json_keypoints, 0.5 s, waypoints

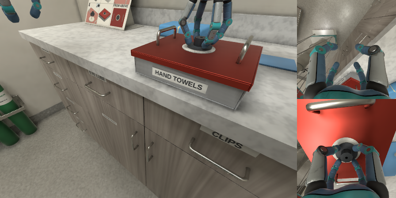R 493 -127 84, 0 -1 -100, 3 -100 1, 44, tips 0 -28 123, 29 0 123, 0 29 123, -29 0 123. L 459 269 139, 0 0 -100, 72 69 0, 60, tips 0 37 123, 37 0 123, 0 -37 123, -37 0 123. Base. Head 0 39. Camera 162 0 165, 78 0 -63, 0 -100 0
{"right": {"points": [493.5, -126.0, 203.6, 492.4, -94.8, 83.5, 494.5, -158.5, 83.8], "thumb": [0.0, -28.3, 123.5], "index": [28.6, 0.0, 123.3], "middle": [0.0, 28.8, 123.4], "ring": [-28.5, 0.0, 123.2]}, "left": {"points": [459.4, 269.7, 259.4, 487.9, 296.9, 139.2, 430.3, 241.6, 139.5], "thumb": [0.0, 36.5, 123.2], "index": [36.9, 0.0, 123.3], "middle": [0.0, -36.7, 123.3], "ring": [-36.8, 0.0, 123.0]}, "base": [0.0, 0.0, 0.000], "head": [0.001, 0.680]}

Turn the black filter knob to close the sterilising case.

{"right": {"points": [493.1, -126.1, 203.6, 465.5, -110.9, 83.5, 521.3, -142.3, 83.8], "thumb": [0.0, -29.2, 123.5], "index": [28.8, 0.0, 123.3], "middle": [0.0, 28.9, 123.4], "ring": [-28.2, 0.0, 123.1]}, "left": {"points": [459.4, 269.7, 259.4, 488.0, 297.0, 139.2, 430.2, 241.6, 139.5], "thumb": [0.0, 36.8, 122.6], "index": [36.3, 0.0, 123.2], "middle": [0.0, -36.8, 123.2], "ring": [-36.9, 0.0, 122.9]}, "base": [-0.3, 0.0, 0.001]}
